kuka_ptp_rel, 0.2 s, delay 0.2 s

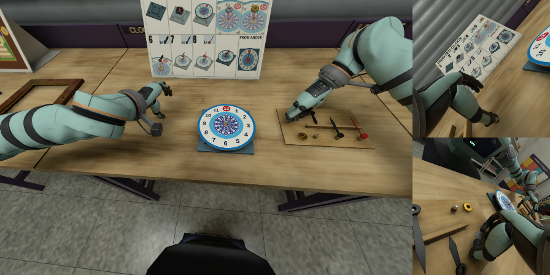R joints 83 64 -43 83 158 -119 -36, 563 -216 4, 0 -1 -100, -47 88 0, 11, tips 15 22 91, 15 55 91, 6 36 63. L joints 74 75 -43 138 60 -92 101, 566 172 40, 40 -5 -91, -91 13 -40, 60, tips 13 -3 104, 18 -75 105, 4 -75 105. Torso joints 80. Base. Camera 271 9 330, 54 8 -84, 10 -99 -4

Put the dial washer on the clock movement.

R: PTP_REL {A1 0.01, A2 -0.02, A3 -0.01, A4 -0.06, A5 0.01, A6 -0.03, A7 -0.02}
R: GRIP(7.0)
R: SET_thumb({thumb_x 0.0, thumb_y -1.9, thumb_z -0.9})
R: SET_index({index_x 0.1, index_y 1.5, index_z -0.7})
L: GRIP(59.8)
